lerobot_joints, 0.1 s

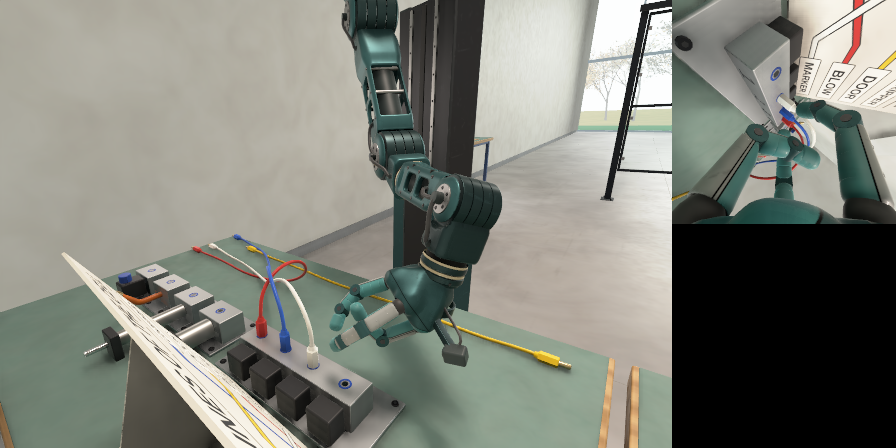R joints -72 29 62 -17 -92 98, 359 371 91, 76 -36 -54, 48 -25 84, 37, tips 0 30 107, 22 13 152, -22 13 153. Torso joints 807. Base. Camera 540 733 387, -41 -86 -30, -89 44 -4
{"j1.pos": -72.5, "j2.pos": 28.6, "j3.pos": 61.9, "j4.pos": -17.1, "j5.pos": -91.6, "j6.pos": 98.3, "grip.pos": 25, "thumb_x.pos": 0.0, "thumb_y.pos": 29.7, "thumb_z.pos": 106.6, "index_x.pos": 22.1, "index_y.pos": 12.8, "index_z.pos": 152.2, "middle_x.pos": -22.0, "middle_y.pos": 12.7, "middle_z.pos": 152.6, "t1.pos": 807.0, "forward.pos": 0.0, "left.pos": 0.0, "turn_left.pos": 0.0}

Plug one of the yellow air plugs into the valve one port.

{"j1.pos": -74.7, "j2.pos": 26.2, "j3.pos": 72.2, "j4.pos": -7.7, "j5.pos": -95.4, "j6.pos": 104.8, "grip.pos": 25, "thumb_x.pos": 0.0, "thumb_y.pos": 29.6, "thumb_z.pos": 106.7, "index_x.pos": 21.7, "index_y.pos": 13.1, "index_z.pos": 152.3, "middle_x.pos": -22.4, "middle_y.pos": 13.1, "middle_z.pos": 152.7, "t1.pos": 807.0, "forward.pos": -0.1, "left.pos": 0.0, "turn_left.pos": 0.0}
